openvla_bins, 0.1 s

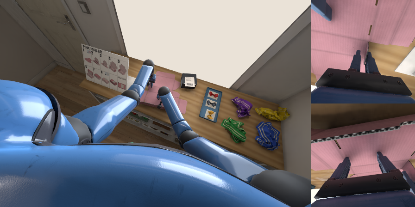R 70 -37 931, 8 15 99, -97 -21 11, 80. L -47 -156 966, 0 47 88, -96 -23 12, 18. Camera 824, 0 -47 -88

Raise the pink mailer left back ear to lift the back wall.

128 128 128 128 128 128 217 128 129 130 128 128 128 49
